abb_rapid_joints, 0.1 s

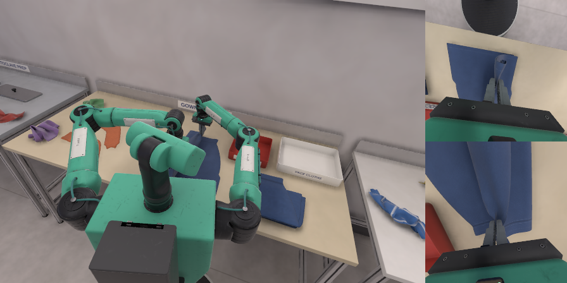R joints 93 10 -91 49 -87 91 -125, 771 -84 93, 1 1 -100, 27 96 1, 4. L joints 103 23 -83 116 -75 95 -101, 432 14 185, 1 1 -100, 27 96 1, 7. Torso joints 530. Base. Camera -331 -135 901, 78 -1 -62, 4 -100 7
T_ROB_R: MoveAbsJ [93.3,9.8,-91.5,48.9,-87.1,90.9,-125.0], vmax, fine, tool0;
T_ROB_R: g_MoveTo 3.8;
T_ROB_L: MoveAbsJ [102.9,22.8,-83.3,116.0,-75.0,95.2,-101.3], vmax, fine, tool0;
T_ROB_L: g_MoveTo 6.9;
Set_torso [530.4];
Set_base [0.0,0.0,0.0];

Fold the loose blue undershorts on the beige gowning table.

T_ROB_R: MoveAbsJ [93.4,9.7,-91.5,48.9,-87.1,90.9,-124.9], vmax, fine, tool0;
T_ROB_R: g_MoveTo 0.0;
T_ROB_L: MoveAbsJ [102.9,22.9,-83.3,116.0,-74.9,95.2,-101.3], vmax, fine, tool0;
T_ROB_L: g_MoveTo 7.7;
Set_base [-0.2,-0.8,0.0];
